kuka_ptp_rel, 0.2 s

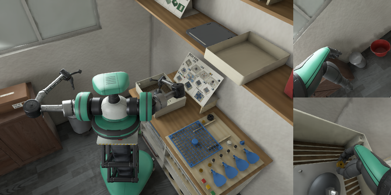R joints 85 54 -109 79 55 -35 57, 604 -333 822, 0 1 -100, 99 -12 0, 18, tips 15 29 124, 24 62 125, 6 63 125, -10 43 56, -22 42 51. L joints 65 113 -49 136 77 -69 58, 365 405 1096, 0 0 -100, -91 -42 0, 96, tips 15 12 123, 21 -106 124, 4 -106 125, -13 -107 122, -28 -104 102. Torso joints 289. Base. Camera -839 -221 2271, 67 1 -74, 1 -100 -1

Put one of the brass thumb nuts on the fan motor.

R: PTP_REL {A1 -0.40, A2 -0.24, A3 0.03, A4 -0.38, A5 -0.25, A6 0.30, A7 0.21}
R: GRIP(3.7)
